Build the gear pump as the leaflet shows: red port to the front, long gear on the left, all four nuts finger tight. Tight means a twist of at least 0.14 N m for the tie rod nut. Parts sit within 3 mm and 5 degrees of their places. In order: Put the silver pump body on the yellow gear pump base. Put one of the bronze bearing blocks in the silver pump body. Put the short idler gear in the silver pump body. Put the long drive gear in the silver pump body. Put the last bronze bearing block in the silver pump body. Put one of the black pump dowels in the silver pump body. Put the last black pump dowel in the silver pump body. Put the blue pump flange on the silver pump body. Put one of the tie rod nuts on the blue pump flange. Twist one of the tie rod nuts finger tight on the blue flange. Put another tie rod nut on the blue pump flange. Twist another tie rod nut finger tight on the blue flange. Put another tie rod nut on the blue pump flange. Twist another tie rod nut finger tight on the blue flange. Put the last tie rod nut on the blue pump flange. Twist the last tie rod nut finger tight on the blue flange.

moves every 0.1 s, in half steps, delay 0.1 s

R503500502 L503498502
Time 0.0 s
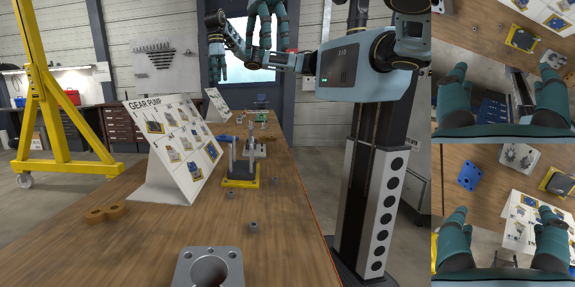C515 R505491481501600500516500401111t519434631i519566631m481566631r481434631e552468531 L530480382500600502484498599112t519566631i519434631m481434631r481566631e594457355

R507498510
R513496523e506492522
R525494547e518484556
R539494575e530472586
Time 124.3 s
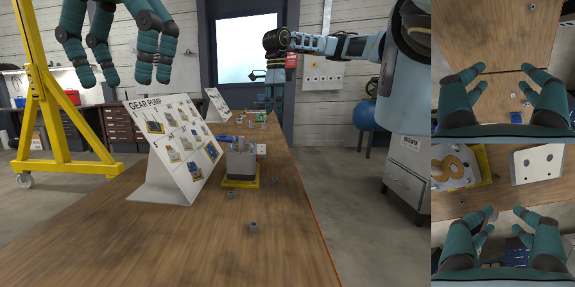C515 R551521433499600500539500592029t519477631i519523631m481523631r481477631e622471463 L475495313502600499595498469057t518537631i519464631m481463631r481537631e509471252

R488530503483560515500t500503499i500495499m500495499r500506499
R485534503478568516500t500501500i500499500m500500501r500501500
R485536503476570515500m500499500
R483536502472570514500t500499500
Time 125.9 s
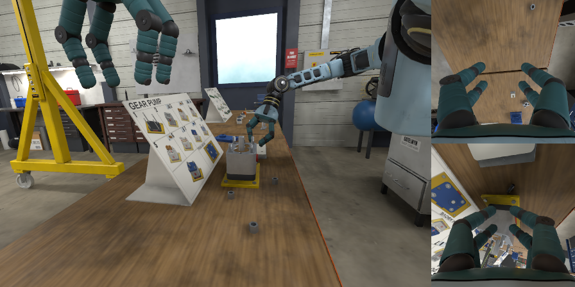C515 R536549435457583465586526456021t519481631i519518631m481518631r481482631e634485464 L475495313502600499595498469057t518537631i519464631m481463631r481537631e509472252

R496520502450554492500
R499522502459542494500
R501524498471530495500
R502526497484516498500
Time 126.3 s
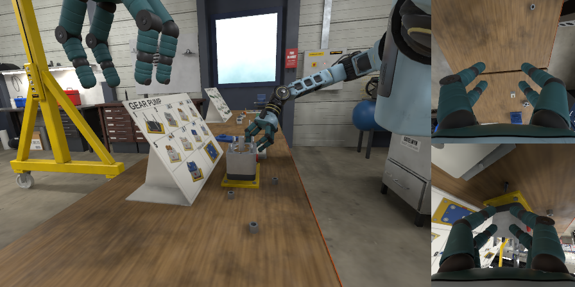C515 R535554435448574458568506427021t519481631i519518631m481518631r481482631e636488463 L475495313502600499595498469057t518537631i519464631m481463631r481537631e509472252

R501526498
R503518500497502500500
hold
hold
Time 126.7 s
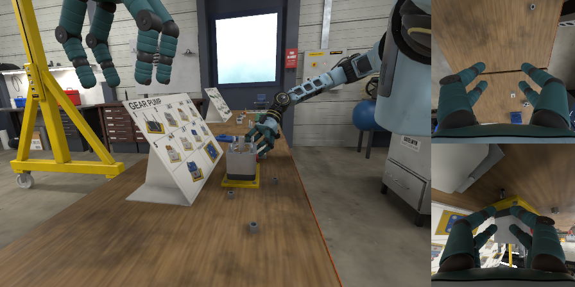C515 R535558435446572457562500422021t519481631i519518631m481518631r481482631e636490463 L475495313502600499595498469057t518537631i519464631m481463631r481537631e509472252

hold
hold
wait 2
R501512498
R498524499
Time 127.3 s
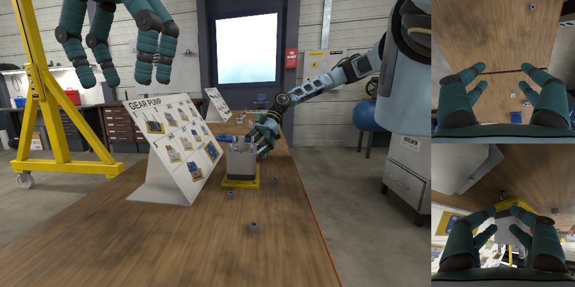C515 R535558435446572456562500422021t519481631i519518631m481518631r481482631e636490463 L475495313502600499595498469057t518537631i519464631m481463631r481537631e509472252

R498532499500498500500
R498528499
R501524498
R502520501
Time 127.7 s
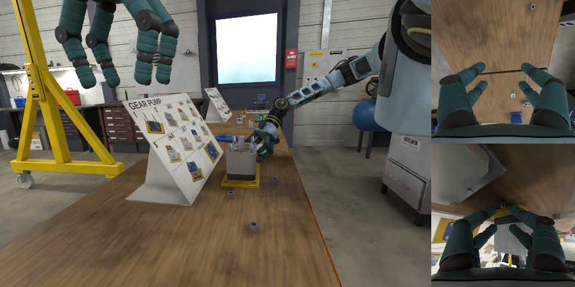C515 R535563435446572456563500422021t519481631i519518631m481518631r481482631e634492463 L475495313502600499595498469057t518537631i519464631m481463631r481537631e509471252

hold
R501506498
hold
hold
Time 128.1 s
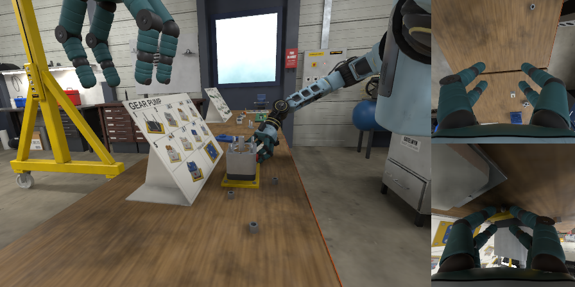C515 R535565435446572456563500422020t519481631i519518631m481518631r481482631e633493463 L475495313502600499595498469057t518537631i519464631m481463631r481537631e509471252

Rt500500501
hold
Rt500500501
hold
hold
R501506498
R500508497i500500501
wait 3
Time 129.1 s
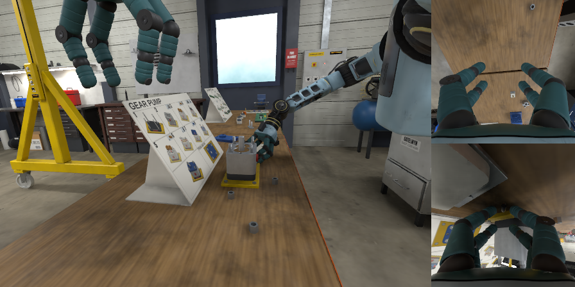C515 R534565435446572456563500422020t518482631i519518631m481518631r481482631e633493463 L476495313502600499595498469057t518537631i519464631m481463631r481537631e509471252

hold
Rt501499500
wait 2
R500504497i500501501
R499502494
R499500494
hold
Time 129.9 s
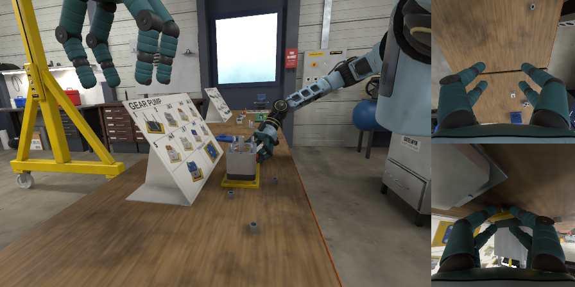C515 R534565435446572456563500422020t519482631i519518631m481518631r481482631e633493463 L475495313502600499595498469057t518537631i519464631m481463631r481537631e508471252

hold
Ri500501500
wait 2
Rt500505500i500494500m500496500r500505500
hold
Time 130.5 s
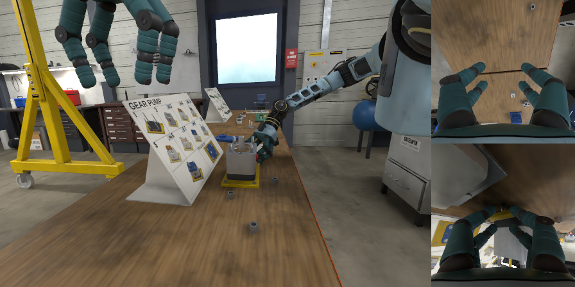C515 R534565434446572456563500422021t519481631i519519631m481518631r481482631e633493463 L475495313502600499595498469057t518537631i519464631m481463631r481537631e509471252

Rm500496500r500505500
Rt500505500i500494499m500496500r500505500
R503502500t500505500i500494499m500496500r500505500
Rt500505500i500494500m500496500r500505500
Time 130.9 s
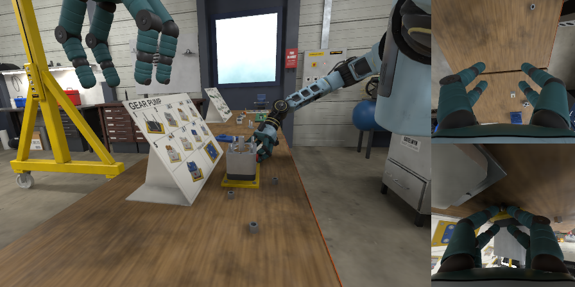C515 R534565434446572456563500422010t519486631i519513631m481514631r481487631e633493463 L475495313502600499595498469057t518537631i519464631m481463631r481537631e509471252

Rt500506500i500495500m500496500r500505500
Rt500506500i500495500m500496500r500505500
Rt500501500i500500499m500496501r500505500
Ri500500499m500496500
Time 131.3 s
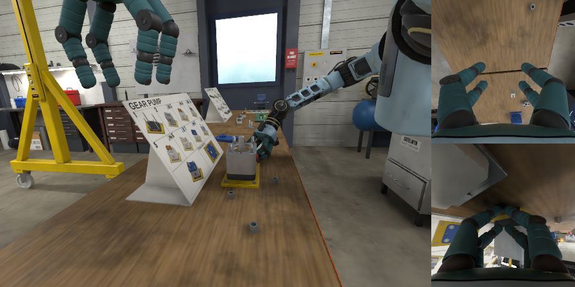C515 R534564434446572456563500422001t518491632i519508632m481510631r481492631e633493463 L475495313502600499595498469057t518537631i519464631m481463631r481537631e509471252

Rt500499499m500495500
Rt500505498i500493498m500496498r500504498
Rt500509497i500489496m500492496r500509495
Rt500510496i500486495m500490494r500512494
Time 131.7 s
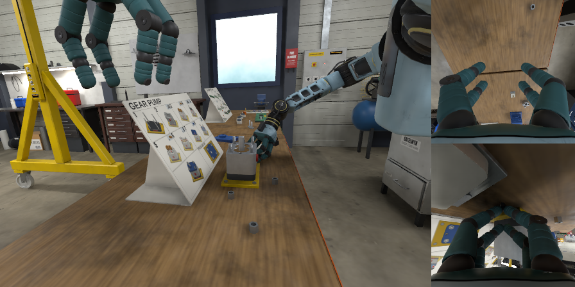C515 R534565434446572456563500422002t518491631i519509631m481507632r481494632e633493463 L475495313502600499595498469057t518537631i519464631m481463631r481537631e509471252

hold
Rt501507497i500489495m500491495r500509495
R503500500t501505498i500491496m500494497r500507496
R503500500i500493497
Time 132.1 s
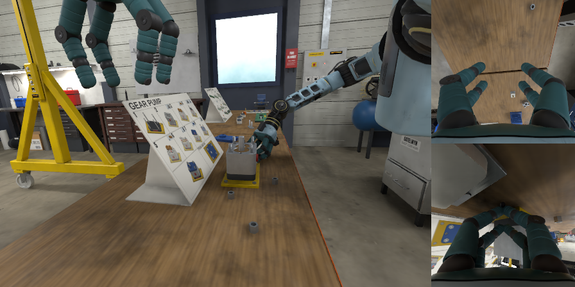C515 R534564434446572456563500422000t518496630i519506631m481507630r481495631e633493463 L475495313502600499595498469057t518537631i519464631m481463631r481537631e509471252

R503496500
R503490500e496490502
R500486500r500507497
R499480502
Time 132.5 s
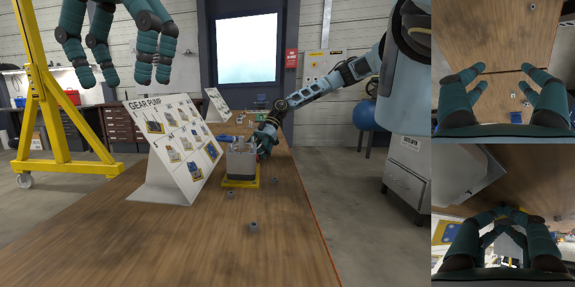C515 R534564434446572456563500422000t519495630i519506631m481507630r481495630e633493463 L475495313502600499595498469057t518537631i519464631m481463631r481537631e509471252

R500478500i500492496m500493497r500508497
R501478498t500506498i500490495m500492496r500509496
R500484497i500489495m500490496r500510496
Rt500507497r500510495
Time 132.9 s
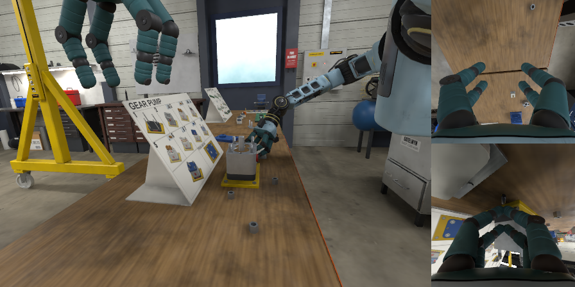C515 R534561434446572456563500422000t519495630i519506631m481507630r481495631e634491463 L475495313502600499595498469057t518537631i519464631m481463631r481537631e509471252

hold
hold
R509492502508500489500m500490495r500510495
R515484504519500475500
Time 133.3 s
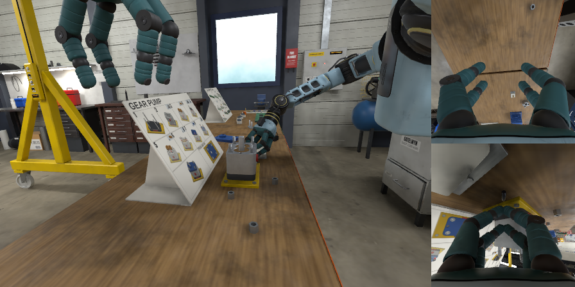C515 R533560434446572456563500422000t519495630i519506631m481507631r481496631e633490463 L475495313502600499595498469057t518537631i519464631m481463631r481537631e509471252

R520478507532500461500
R520476507539500452500
R516478509544502446500
R511480508547502445500
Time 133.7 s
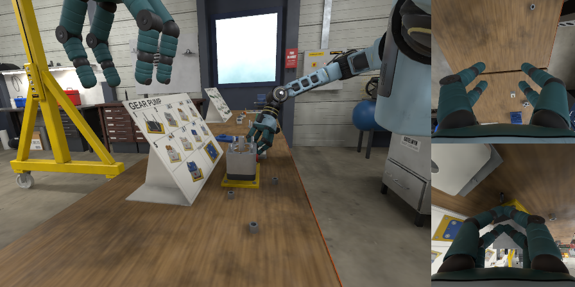C515 R536557435460586467563499423000t519495630i519506631m481507630r481496631e630486464 L475495313502600499595498469057t518537631i519464631m481463631r481537631e509471252

R508484506542502452500
R505488504534500463500
R504494501520500477500
hold
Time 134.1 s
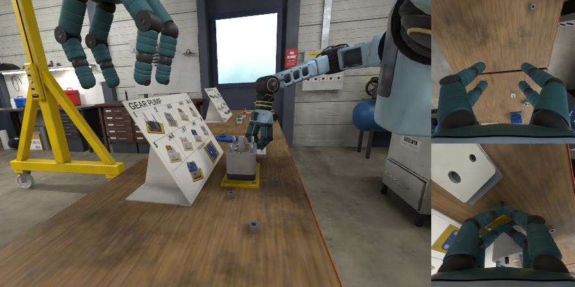C515 R538554437486598489563500422000t519495630i519506631m481507630r481496631e617480464 L475495313502600499595498469057t518537631i519464631m481463631r481537631e509471252

R504500501504500495500
hold
hold
hold
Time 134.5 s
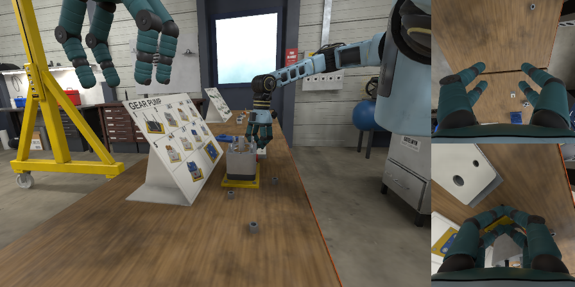C515 R538554437491599493563500422000t519495630i519506631m481507630r481496631e614480463 L475495313502600499595498469057t518537631i519464631m481463631r481537631e509472252

Rt500503499i500492496m500493497r500507497
Rt500488504i500508503m500509504r500490504
Rt500467506i500528506m500531506r500471506
Rt500450503i500550503m500545504r500449503
Rt500450497i500552498m500544500r500448498
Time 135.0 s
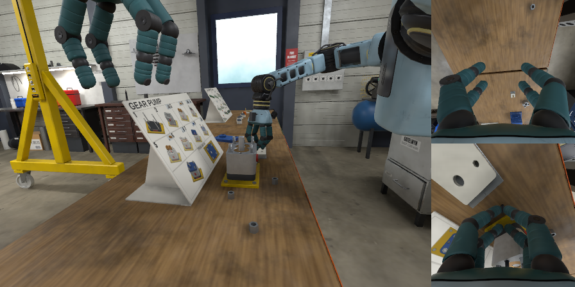C515 R538554437492599494563500422012t519484634i519512633m481514633r481488634e614479463 L475495313502600499595498469057t518537631i519464631m481463631r481537631e509472252

Ri500539495m500535495r500461495
Rm500523495r500478495
hold
hold
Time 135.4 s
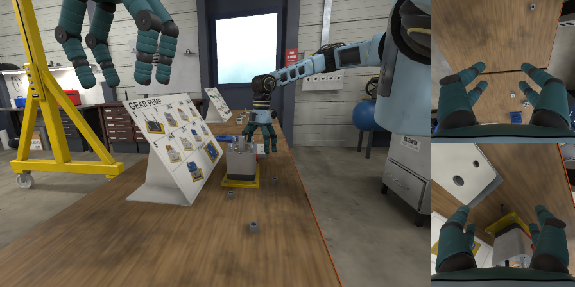C515 R538554437492599494563500422110t519436632i519562633m481559633r481438633e614480463 L475495313502600499595498469057t518537631i519464631m481463631r481537631e509472252

R498508499t500511500i500490499m500490499r500510499
R497516498t500512500i500489499m500489499
R495526496t500511499r500510499
R494530495t500510499i500490499m500490499r500510499
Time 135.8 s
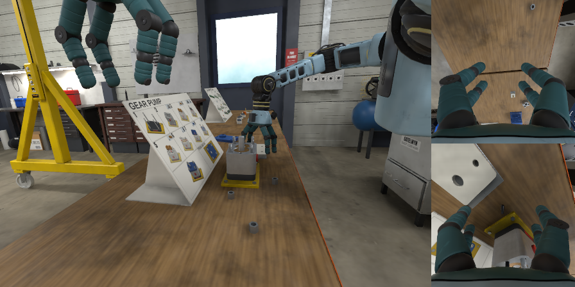C515 R538555437492599493563500422099t519443632i519558632m481558632r481442632e613480463 L475495313502600499595498469057t518537631i519464631m481463631r481537631e509472252

R495530494t500511498i500489500m500489500r500511500
R496526495t500513492i500488496m500488495r500512496e487504497
R500516497t500515486i500488490m500488489r500512489
Rt500516484i500485485m500484484r500515485
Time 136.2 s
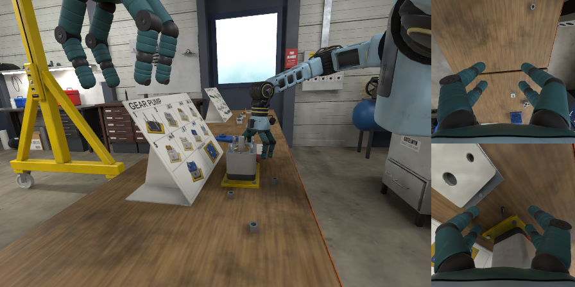C515 R537560436492599493563500422074t519456629i519547631m481546631r481453631e611482462 L475495313502600499595498469057t518537631i519464631m481463631r481537631e509472252

Rt500512487i500485484m500485484r500515484
Rt500509491i500488487m500488488r500512488
Rt500508494i500491490m500491491r500509490
Rt500509497i500492494m500492495r500508494
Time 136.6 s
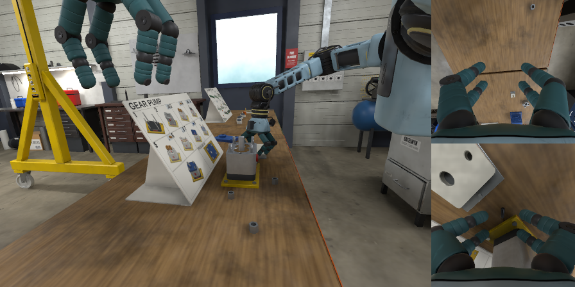C515 R537561436492599494563500422040t519473612i519530615m481529614r481470615e610482462 L475495313502600499595498469057t518537631i519464631m481463631r481537631e509471252

Rt500503499i500491497m500491497r500508497
Rt500501500i500497500m500498500r500500499
Rt500504499i500497498m500498498r500503498
Rt500503500i500497500m500497500r500504500
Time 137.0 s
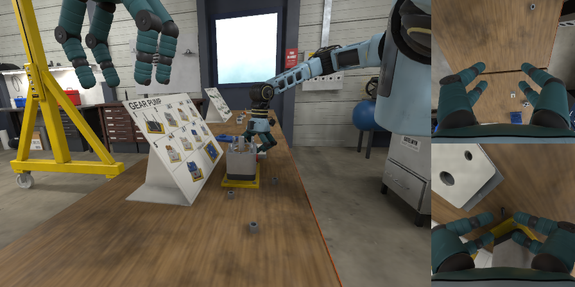C515 R537561436492599494563500422025t519479609i519521609m481521609r481478609e610482462 L475495313502600499595498469057t518537631i519464631m481463631r481537631e509471252

Rt500501499i500497498m500497498r500504499
Rt500501500i500497500m500497500r500504500
R506502502502502497500t500503500i500496500m500496500r500505500
R511508508507502490500t500502500i500498500m500498500r500501500
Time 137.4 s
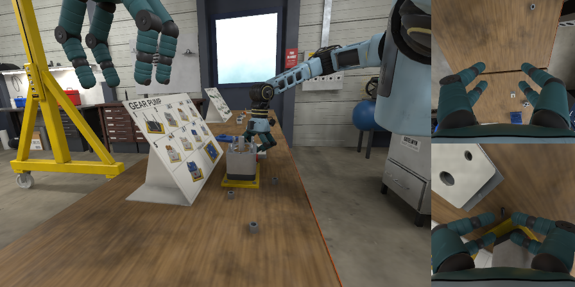C515 R537561436492599494563500422020t519482608i519518608m481518608r481481608e610482462 L475495313502600499595498469057t518537631i519464631m481463631r481537631e509471252

R515516514512504484500t500503501i500497501m500497501r500503501
R516524515517504478500t500501499i500498499m500498499r500502499
R514528511516504479500t500500501i500500501m500500501r500500501
R512530507t500501500i500499500m500499500r500501500
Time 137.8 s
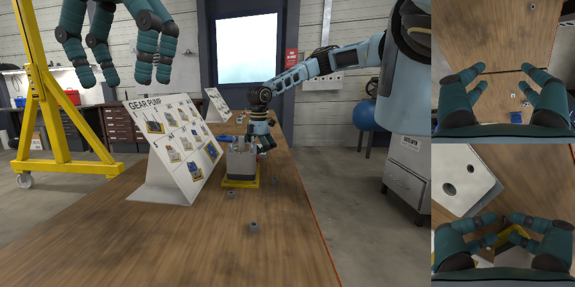C515 R539564438501600500561500421014t519485609i519515609m481515609r481484609e607482462 L475495313502600499595498469057t518537631i519464631m481463631r481537631e509471252

R508526503t500500501
R504522501
R503516500
hold
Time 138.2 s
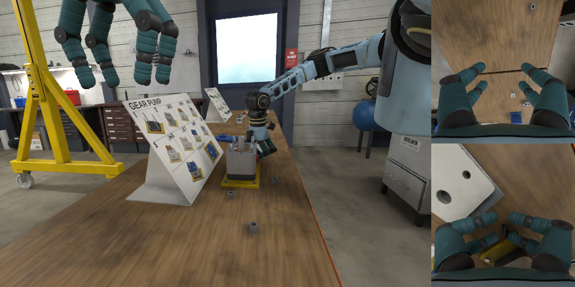C515 R540568439505600504560500420014t519485609i519515609m481515609r481485609e603483460 L475495313502600499595498469057t518537631i519464631m481463631r481537631e509472252

hold
hold
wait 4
R504504501
R504508501
